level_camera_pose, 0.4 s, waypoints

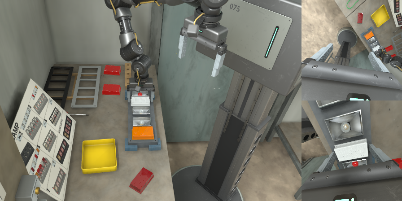R 2 904 1032, 1 100 0, -100 1 -7, 103. L 161 426 657, 0 100 0, -70 0 71, 110. Base. Camera 967, 4 66 75, 100 -6 0
R500726508501600500400501493103 L540607414500600500430500571110 B500500500

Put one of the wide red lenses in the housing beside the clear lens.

R500723508500600500400500492105 B500500501
